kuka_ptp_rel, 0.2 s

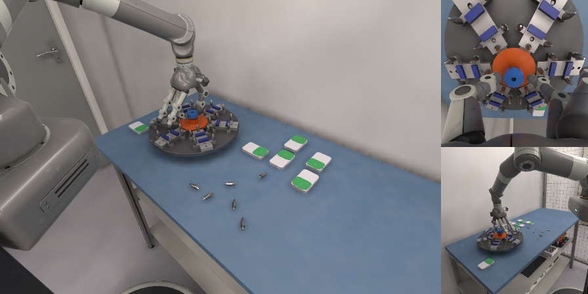R joints -31 72 -62 96 53 73 139, 626 -112 116, 0 0 -100, -82 58 0, 52, tips 0 -39 176, 30 125 157, 0 36 178, -30 123 159. Torso joints 940. Base. Camera -147 -376 556, 78 16 -61, 17 -98 -5

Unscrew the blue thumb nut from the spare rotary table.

PTP_REL {A1 0.06, A2 0.03, A3 -0.01, A4 -0.04, A5 0.03, A6 0.04, A7 0.25}
GRIP(45.6)
SET_thumb({thumb_x 0.0, thumb_y 5.5, thumb_z -0.3})
SET_middle({middle_x 0.0, middle_y -4.2, middle_z 0.0})
